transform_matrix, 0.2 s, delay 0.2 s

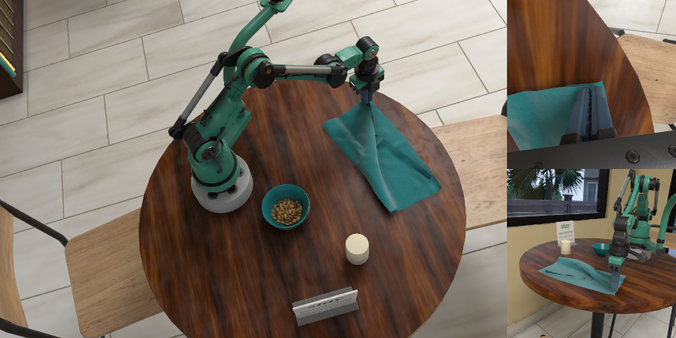R 203 362 776, 0 0 -100, 47 88 0, 2. Camera 560 -387 1866, -39 35 -85, 84 52 -17
matrix: -0.881 0.472 0.001 0.203 0.472 0.881 0.000 0.362 -0.001 0.001 -1.000 0.776; gripper: 0.002

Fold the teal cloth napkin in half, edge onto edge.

matrix: -0.882 0.472 0.001 0.203 0.472 0.882 0.001 0.363 0.000 0.001 -1.000 0.763; gripper: 0.003
